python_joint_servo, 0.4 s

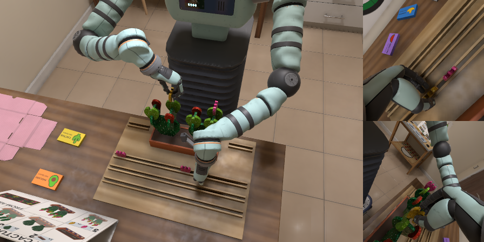R joints 55 36 -38 113 113 -104 15, 385 -38 276, 0 -6 -100, -2 100 -6, 6, tips 13 30 104, 18 48 105, 4 48 105. L joints 58 23 -57 62 79 -91 73, 526 94 63, -47 0 -88, -88 0 47, 21, tips 13 -22 104, 18 -56 105, 3 -56 105. Torso joints 321. Base. Camera 899 179 934, -53 -20 -83, -27 96 -6
right.servo_j([0.956, 0.631, -0.658, 1.979, 1.972, -1.807, 0.261])
right.gripper.move(0.006)
right.move_thumb(0.013, 0.030, 0.104)
right.move_index(0.018, 0.048, 0.105)
right.move_middle(0.004, 0.048, 0.105)
left.servo_j([1.014, 0.396, -0.986, 1.075, 1.377, -1.596, 1.266])
left.gripper.move(0.021)
left.move_thumb(0.013, -0.022, 0.104)
left.move_index(0.018, -0.056, 0.105)
left.move_middle(0.003, -0.056, 0.105)
torso.move(0.321)
base.move(0.000, 0.000, 0.000)

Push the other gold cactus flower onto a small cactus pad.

right.servo_j([0.874, 0.617, -0.609, 1.985, 1.940, -1.760, 0.155])
right.gripper.move(0.003)
right.move_thumb(0.013, 0.031, 0.103)
right.move_index(0.018, 0.046, 0.104)
right.move_middle(0.004, 0.047, 0.105)
left.servo_j([0.999, 0.370, -0.993, 1.019, 1.340, -1.540, 1.221])
left.gripper.move(0.012)
left.move_thumb(0.013, -0.027, 0.105)
left.move_index(0.018, -0.050, 0.105)
left.move_middle(0.003, -0.051, 0.106)
